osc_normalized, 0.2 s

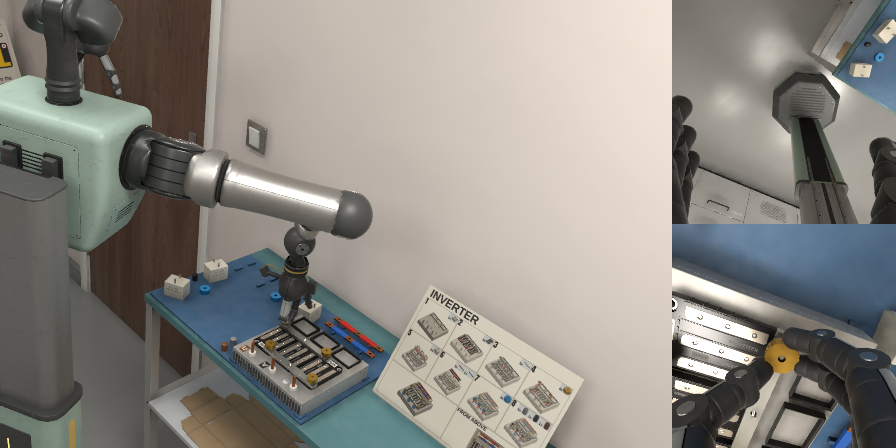R 371 -411 89, -1 0 -100, 100 0 -1, 13, tips 0 -17 144, 23 8 146, 0 14 146, -23 86 142. L 438 209 547, 0 0 -100, 0 -100 0, 126, tips 0 76 145, 23 -74 147, 0 -74 147, -23 -74 147. Base. Camera -1084 -878 1239, 84 22 -49, 33 -93 14

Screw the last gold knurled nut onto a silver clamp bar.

[-0.002, 0.001, 0.002, 0.002, 0.001, -0.012, 0.99, 0.000, 0.000, 0.000, 0.000, 0.000, 0.000, 0.000, 0.000, 0.000, 0.000, -0.006, 0.004, 0.000, 0.000, 0.000, 0.000, 0.000, 0.000, -1.00, 0.000, 0.000, 0.000, 0.000, 0.000, 0.000, 0.000, 0.000, 0.000, 0.000, 0.000, 0.000, 0.000, 0.000, 0.000]
